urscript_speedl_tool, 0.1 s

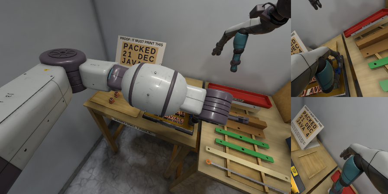R 343 235 459, 0 100 0, -5 0 100, 119, tips 21 -14 152, 30 130 154, 6 130 154. L 224 460 306, 0 100 0, -19 0 -98, 1, tips 12 -40 134, 37 -69 135, 9 -55 95. Base. Head -3 46. Camera 490, 0 72 70, 100 0 0

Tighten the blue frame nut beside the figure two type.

speedl(in_tool([0.000, 0.000, 0.000, 0.00, 0.00, 0.00]), a=5) # right
rq_move(0) # right
set_thumb([0.000, 0.000, 0.000]) # right
set_index([0.000, 0.000, 0.000]) # right
set_middle([0.000, 0.000, 0.000]) # right
speedl(in_tool([0.000, 0.000, 0.000, 0.00, 0.00, 0.00]), a=5) # left
rq_move(246) # left
set_thumb([-0.016, 0.020, 0.001]) # left
set_index([0.012, -0.016, 0.000]) # left
set_middle([0.000, 0.000, 0.000]) # left
set_base([0.000, 0.000, 0.00])
set_head([0.00, 0.00])
